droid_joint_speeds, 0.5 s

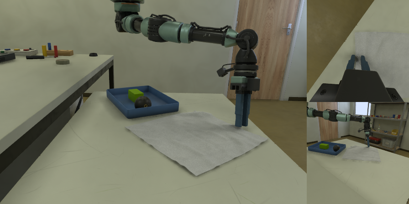R joints -22 85 -90 41 75 -81 32, 547 386 745, 23 -2 -97, 52 -84 14, 18. Torso joints 410. Camera 1189 103 1019, -95 2 -32, 1 100 2

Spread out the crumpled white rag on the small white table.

[0.32, 0.16, 0.07, 0.69, 0.16, -0.28, 0.28, 0.73, 0.003]
